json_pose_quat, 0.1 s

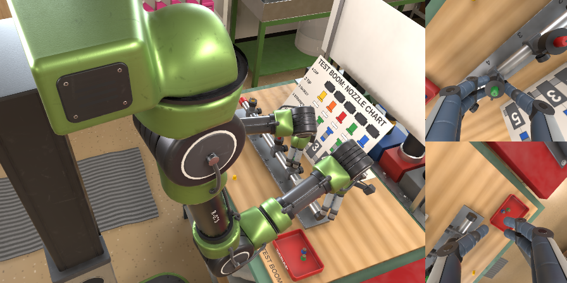R 520 -188 1047, -12 -9 -99, -80 -58 16, 25, tips 0 -21 145, 12 21 147, -12 20 146. L 589 41 988, -1 0 -100, 81 59 -1, 22, tips 0 20 145, 12 -19 146, -12 -20 146. Base. Camera -74 -561 1904, 35 61 -70, 88 -47 3
{"right": {"position": [0.520, -0.188, 1.047], "rotation": [0.070, 0.889, -0.451, -0.034], "gripper": 0.025, "thumb": [0.000, -0.021, 0.145], "index": [0.012, 0.021, 0.147], "middle": [-0.012, 0.020, 0.146]}, "left": {"position": [0.589, 0.041, 0.988], "rotation": [0.004, -0.453, -0.892, 0.004], "gripper": 0.022, "thumb": [0.000, 0.020, 0.145], "index": [0.012, -0.019, 0.146], "middle": [-0.012, -0.020, 0.146]}, "base": [0.000, 0.000, 0.000]}

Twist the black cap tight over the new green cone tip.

{"right": {"thumb": [0.000, -0.022, 0.145]}, "left": {"position": [0.589, 0.041, 0.986], "rotation": [0.001, -0.615, -0.789, 0.003], "gripper": 0.007, "thumb": [0.000, -0.005, 0.135], "index": [0.012, 0.002, 0.138], "middle": [-0.012, 0.001, 0.137]}}
